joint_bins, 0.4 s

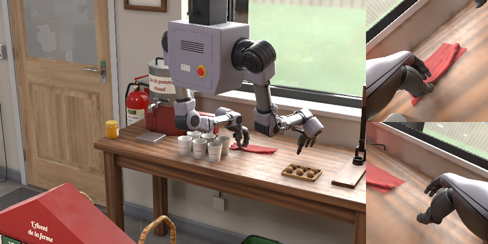R joints 20 -9 67 32 -52 -35, 582 -67 866, 4 35 -94, 87 45 20, 58, tips 15 10 125, 24 83 125, 5 83 125, -14 83 121, -36 84 109. L joints -4 -10 88 -10 -42 6, 474 200 833, 8 -7 -99, -99 -8 -8, 19, tips 15 -30 124, 22 -64 125, 5 -64 125, -11 -40 66, -27 -38 60. Torso joints 597. Base. Camera -1570 -1486 1850, 66 68 -32, 72 -70 -1

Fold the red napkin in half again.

128 128 128 128 128 128 153 128 128 128 128 128 128 128 128 128 128 128 128 128 128 128 132 125 155 129 97 122 81 128 131 128 128 124 128 128 124 128 128 128 128 128 128 128 128 128 128 128
